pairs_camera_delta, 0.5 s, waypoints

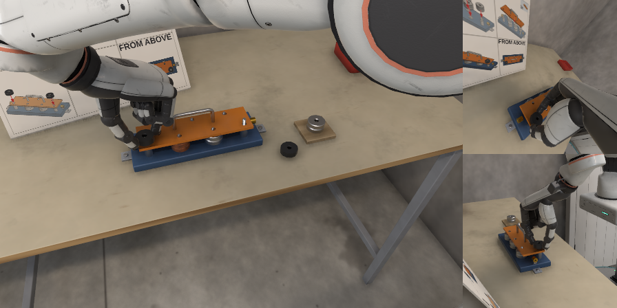R -165 -40 640, 1 70 72, 68 -53 50, 15, tips 21 40 177, 22 91 178, 9 62 90, -14 59 81, -31 59 73. Camera 507, 0 -70 -72

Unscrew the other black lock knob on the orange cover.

position x=+1 y=+0 z=+0 rotation rx=-0.1 ry=-5.7 rz=-6.1 grip=-15 thumb thumb_x=+1 thumb_y=+11 thumb_z=-2 index index_x=+1 index_y=-11 index_z=-3 middle middle_x=+0 middle_y=+1 middle_z=-1 ring ring_x=+0 ring_y=+1 ring_z=-1 little little_x=+1 little_y=+0 little_z=+0
